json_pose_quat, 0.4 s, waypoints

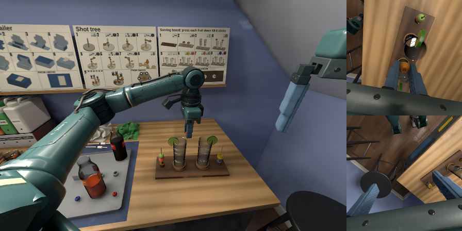R 337 -101 406, 0 0 -100, 0 100 0, 110. L 499 163 215, -1 0 -100, 84 55 0, 20. Base. Head 26 29. Camera 111 40 511, 79 38 -48, 43 -90 0
{"right": {"position": [0.337, -0.101, 0.406], "rotation": [0.000, 0.000, 1.000, 0.001], "gripper": 0.110}, "left": {"position": [0.499, 0.163, 0.215], "rotation": [0.004, -0.474, -0.880, -0.001], "gripper": 0.020}, "base": [0.000, 0.000, 0.000], "head": [0.450, 0.499]}

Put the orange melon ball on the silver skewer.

{"left": {"position": [0.578, 0.057, 0.206], "rotation": [0.000, -0.475, -0.880, 0.000], "gripper": 0.010}}
